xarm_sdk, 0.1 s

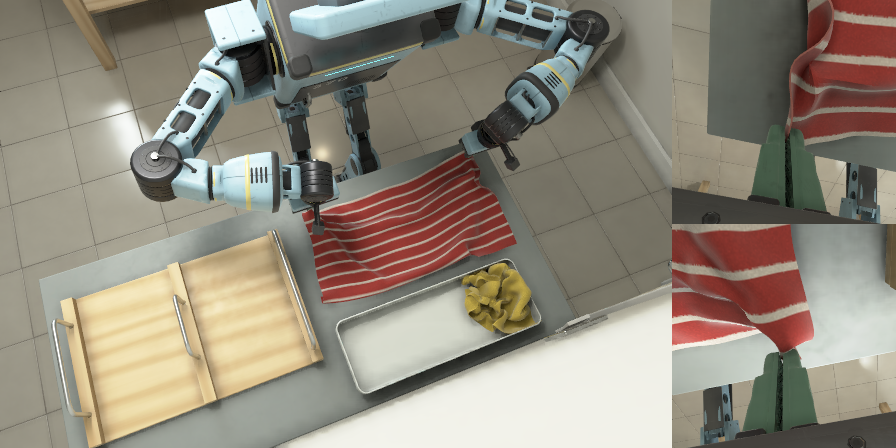R 373 -197 59, -18 0 -98, 0 -100 0, 2. L 374 241 59, -19 0 -98, 0 -100 0, 2. Base. Camera 829 -350 1205, -32 16 -94, 35 94 4
right.set_servo_cartesian([373.5, -197.0, 59.4, -180.0, 10.5, 0.2])
right.set_gripper_position(14)
left.set_servo_cartesian([374.2, 241.0, 58.9, -180.0, 10.9, 0.1])
left.set_gripper_position(15)
base.move(0.0, 0.0, 0.0)

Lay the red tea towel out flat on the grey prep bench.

right.set_servo_cartesian([364.7, -197.0, 55.3, -180.0, 11.8, 0.2])
right.set_gripper_position(0)
left.set_servo_cartesian([367.4, 241.0, 53.9, -179.9, 11.8, 0.1])
left.set_gripper_position(0)
base.move(-0.1, 0.0, 0.0)
